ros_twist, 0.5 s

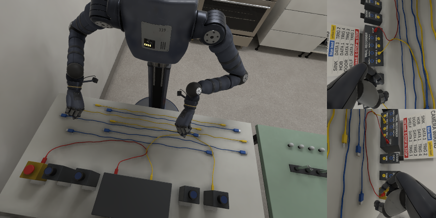R 401 -370 113, 43 -47 -77, 74 67 0, 10, tips 16 29 124, 15 65 126, 6 43 74, -10 40 66, -21 39 60. L 404 213 117, 43 46 -77, -73 69 0, 9, tips 16 -30 124, 15 -64 126, 6 -43 74, -10 -40 66, -22 -39 60. Base. Camera 698 86 850, -49 -1 -87, -14 99 7

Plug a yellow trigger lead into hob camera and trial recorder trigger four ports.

right_twist: {linear: {x: -0.118, y: 0.052, z: -0.035}, angular: {x: 0.00, y: 0.00, z: -0.63}}
right_gripper: {position: 0.010}
right_thumb: {thumb_x: 0.000, thumb_y: 0.000, thumb_z: 0.000}
right_index: {index_x: 0.000, index_y: 0.000, index_z: 0.000}
right_middle: {middle_x: 0.000, middle_y: 0.000, middle_z: 0.000}
right_ring: {ring_x: 0.000, ring_y: 0.000, ring_z: 0.000}
right_little: {little_x: 0.000, little_y: 0.000, little_z: 0.000}
left_twist: {linear: {x: -0.119, y: 0.195, z: -0.035}, angular: {x: 0.01, y: -0.01, z: 0.62}}
left_gripper: {position: 0.009}
left_thumb: {thumb_x: 0.000, thumb_y: 0.000, thumb_z: 0.000}
left_index: {index_x: 0.000, index_y: 0.000, index_z: 0.000}
left_middle: {middle_x: 0.000, middle_y: 0.000, middle_z: 0.000}
left_ring: {ring_x: 0.000, ring_y: 0.000, ring_z: 0.000}
left_little: {little_x: 0.000, little_y: 0.000, little_z: 0.000}
cmd_vel: {linear: {x: 0.000, y: 0.000}, angular: {z: 0.000}}
